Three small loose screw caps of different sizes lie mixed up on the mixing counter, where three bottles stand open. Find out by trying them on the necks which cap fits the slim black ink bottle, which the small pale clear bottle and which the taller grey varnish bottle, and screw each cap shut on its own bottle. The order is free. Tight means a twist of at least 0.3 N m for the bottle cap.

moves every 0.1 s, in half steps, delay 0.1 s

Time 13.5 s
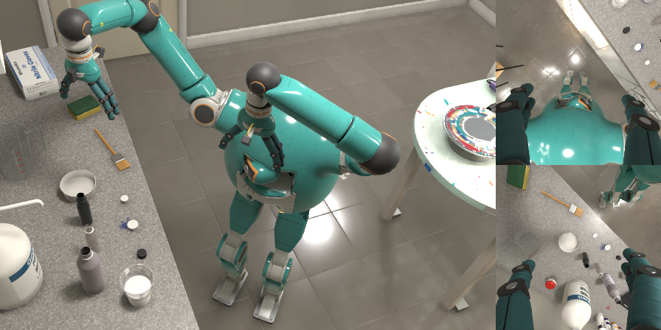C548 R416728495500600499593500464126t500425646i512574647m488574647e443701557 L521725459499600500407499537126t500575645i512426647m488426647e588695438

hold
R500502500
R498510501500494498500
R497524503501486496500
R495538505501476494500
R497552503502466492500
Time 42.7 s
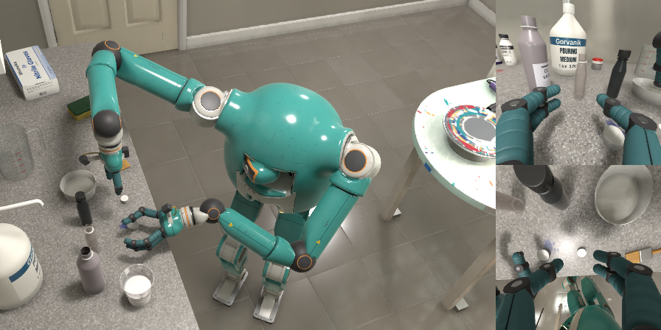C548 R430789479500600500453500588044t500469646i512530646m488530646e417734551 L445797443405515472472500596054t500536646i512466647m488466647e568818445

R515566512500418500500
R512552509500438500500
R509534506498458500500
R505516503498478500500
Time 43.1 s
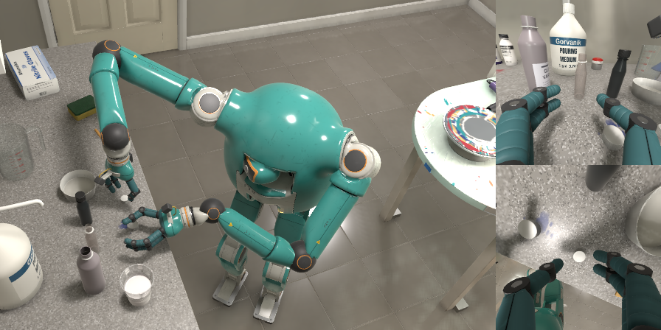C548 R434802481500600500415500553044t500469646i512530646m488530646e417734553 L445797443405515472472500596054t500536646i512466647m488466647e568818445

R501504502500494500500
hold
hold
R500508502t500504500i500496501m500497501
R501516504500500498500t500505500m500496501
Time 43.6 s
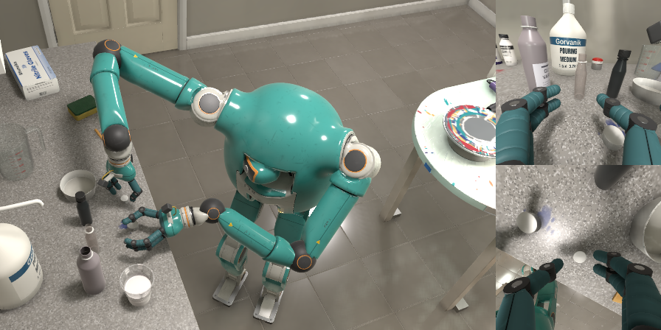C548 R434803482500600500412500548044t500469646i512530646m488530646e417734553 L445797443405515472472500596054t500536646i512466647m488466647e568818445

R501524504500498498500t500503499i500499500m500499500
R501528504t500511497i500492498m500492498
R501526502t500501500i500498500m500498500
R500518500
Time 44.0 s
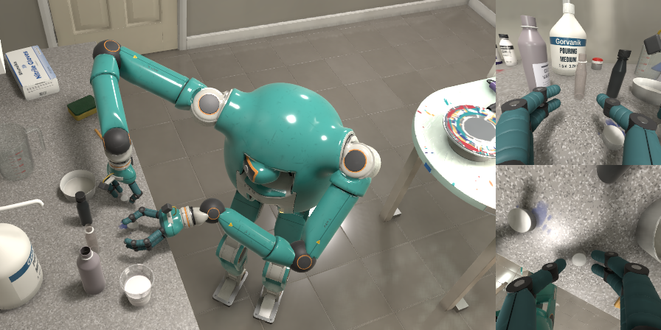C548 R434809483501600500412500547030t500477644i512524646m488524646e417735553 L445797443405515472472500596054t500536646i512466647m488466647e568818445

Rm500502501
Ri500501500
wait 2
Rt500505500i500495500m500495500
hold
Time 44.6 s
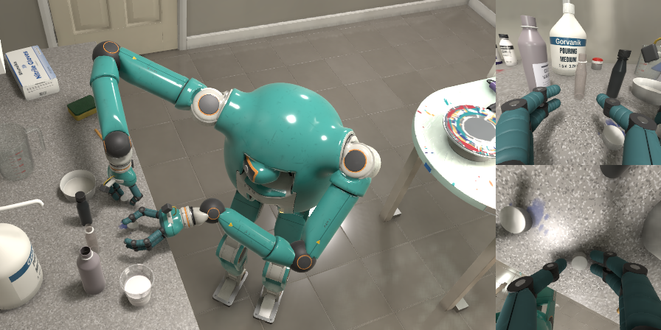C548 R434810482501600500412500547034t500474645i512525647m488525647e417735553 L445797443405515472472500596054t500536646i512466647m488466647e568818445

R500500502500500502500t500505500i500495500m500495500
Rt500505500i500495500m500495500
Rt500505500i500495500m500495500
Rt500505500i500495500m500495500
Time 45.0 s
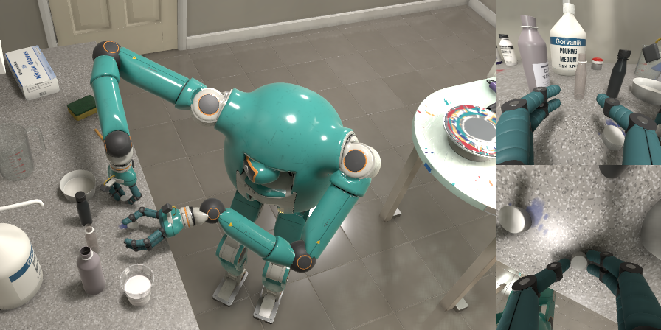C548 R434810483500600500412500547022t500480645i512519647m488520647e417735553 L445797443405515472472500596054t500536646i512466647m488466647e568818445

Rt500499500i500499500m500495500
Rt500499500m500495500
Rm500495500
Rm500494500
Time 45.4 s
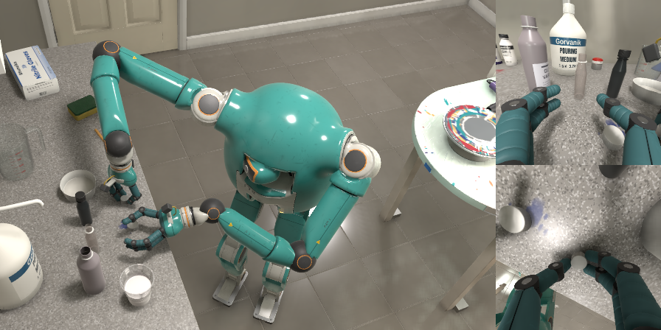C548 R434810483500600500412500547018t500481646i512518647m488514647e417735553 L445797443405515472472500596054t500536646i512466647m488466647e568818445

Rt500503499i500497499m500498499
Rt500508497i500494498m500496498
Rt500510496i500493497m500495497
Rt500508497i500494498
